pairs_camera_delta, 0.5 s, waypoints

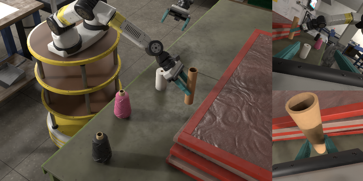R 255 -5 1542, 66 73 19, -46 59 -66, 40. L 204 -368 1796, -37 67 -64, -91 -40 11, 110. Camera 1158, 0 -75 -67

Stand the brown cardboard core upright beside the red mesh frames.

R: position x=+8 y=+6 z=-1 rotation rx=+0.2 ry=+0.3 rz=+0.1 grip=-3 | L: position x=+0 y=+0 z=+0 rotation rx=+0.0 ry=+0.1 rz=+0.0
